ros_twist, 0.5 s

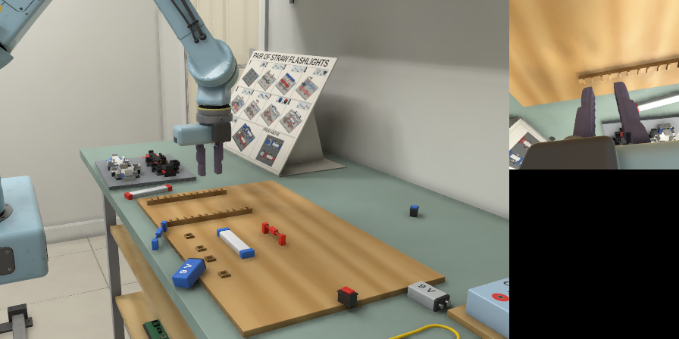R 505 20 69, 0 0 -100, -100 -1 0, 22. Base. Camera 154 -877 333, 42 87 -27, 90 -44 0

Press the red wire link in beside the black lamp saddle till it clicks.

twist: {linear: {x: 0.018, y: -0.275, z: -0.002}, angular: {x: 0.01, y: 0.00, z: 0.04}}
gripper: {position: 0.022}
cmd_vel: {linear: {x: 0.000, y: 0.000}, angular: {z: 0.000}}
